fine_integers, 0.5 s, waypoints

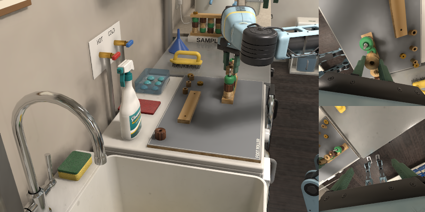R 428 -56 1173, 0 0 -100, 0 -100 0, 110. L 439 280 982, 0 0 -100, 98 -19 0, 36. Base. Camera -92 1441 1509, 53 -69 -48, -80 -59 -3
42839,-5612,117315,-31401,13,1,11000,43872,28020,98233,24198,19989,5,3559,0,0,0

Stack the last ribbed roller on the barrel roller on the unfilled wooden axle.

42822,-5588,117324,-31405,13,-1,11000,43828,28026,93437,24186,19975,13,2573,-21,12,0
